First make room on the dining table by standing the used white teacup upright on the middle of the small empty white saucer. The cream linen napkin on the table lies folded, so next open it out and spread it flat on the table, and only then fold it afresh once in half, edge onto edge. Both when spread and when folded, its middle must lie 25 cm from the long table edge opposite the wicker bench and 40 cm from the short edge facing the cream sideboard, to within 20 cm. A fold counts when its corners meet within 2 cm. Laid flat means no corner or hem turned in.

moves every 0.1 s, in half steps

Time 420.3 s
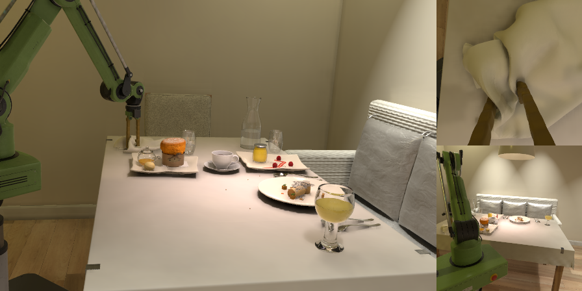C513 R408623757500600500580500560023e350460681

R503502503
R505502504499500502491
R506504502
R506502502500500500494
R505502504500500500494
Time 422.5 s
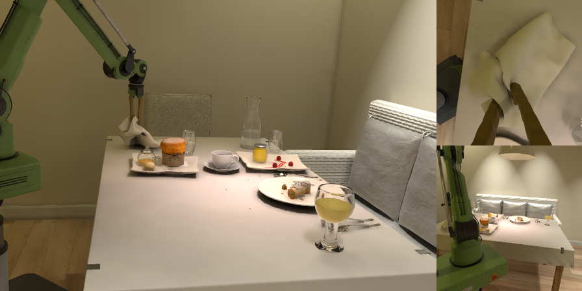C513 R410599759500600499580501560004e342451669

R498492499
hold
hold
hold
hold
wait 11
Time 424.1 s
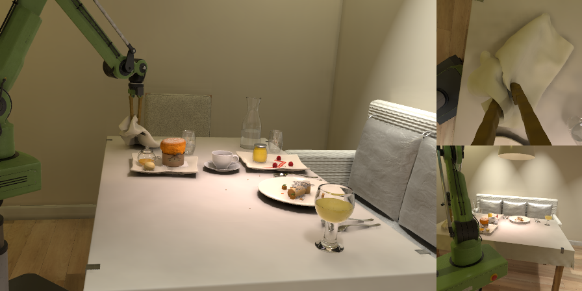C513 R410599759500600499580501560004e341450669

R500486500
R501472498
R501454498
R503446497
R501442498
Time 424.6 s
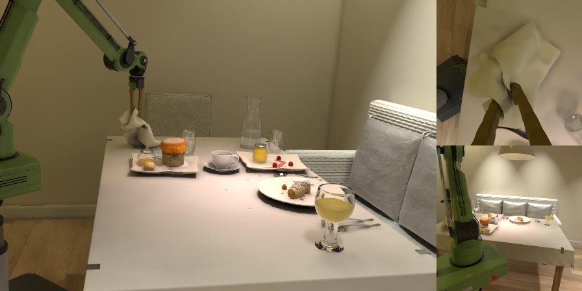C513 R410589759500600499580501560004e339448665

R500444497
R498444499
R499442502
R499442502
R497442500
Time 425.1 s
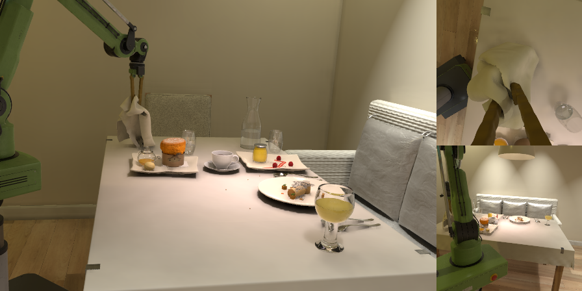C513 R410575760500600499580501560004e334445659

R497440497
R497440497
R498440499
R501442498
R500442497
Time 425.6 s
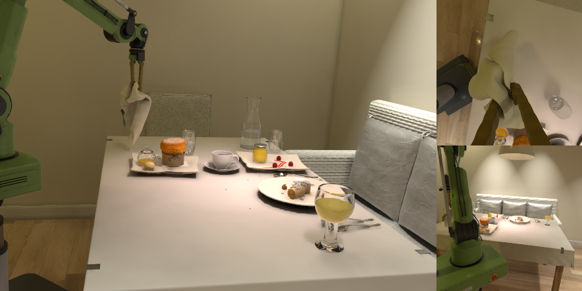C513 R410560760500600499580501560004e329442653

R500448497
R498456499
R500468500
R500482500
hold
